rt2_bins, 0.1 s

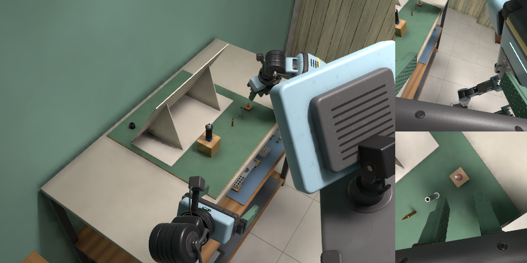R 371 -607 108, 22 -26 -94, -76 -65 -1, 33. L 410 58 383, -36 -80 -48, -93 36 10, 110. Base. Camera 391 525 1103, 12 -67 -73, -98 -18 0

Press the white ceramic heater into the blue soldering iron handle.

0 131 125 121 128 128 128 179 128 128 128 128 128 128 0 128 128 128
